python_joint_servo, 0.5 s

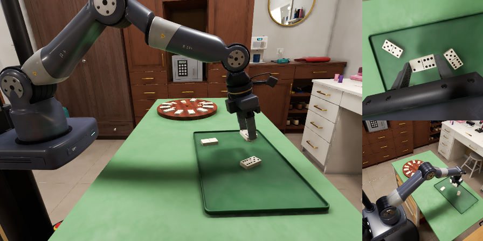R joints 2 63 46 4 58 -15, 733 -14 71, 24 4 -97, 20 -98 0, 53. Torso joints 505. Base. Camera 583 -564 316, -9 93 -35, 100 8 -4
arm.servo_j([0.039, 1.095, 0.799, 0.064, 1.008, -0.265])
arm.gripper.move(0.053)
torso.move(0.505)
base.move(0.000, 0.000, 0.000)

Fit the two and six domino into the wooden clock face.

arm.servo_j([-0.138, 0.943, 1.102, 0.083, 0.849, -0.223])
arm.gripper.move(0.043)
